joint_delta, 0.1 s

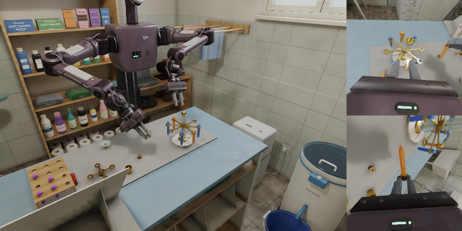R joints 70 69 -88 100 -32 -3 -31, 587 -255 960, 54 40 -74, 37 68 64, 14. L joints 97 28 -106 115 -56 -37 -22, 513 -1 1019, 61 -23 -76, -24 -96 11, 25. Torso joints 791. Base. Camera 1290 -660 1521, -68 54 -49, 62 79 1

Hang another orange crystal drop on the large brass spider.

R480523494535617547307493 L495590506456520694386500 B500500500
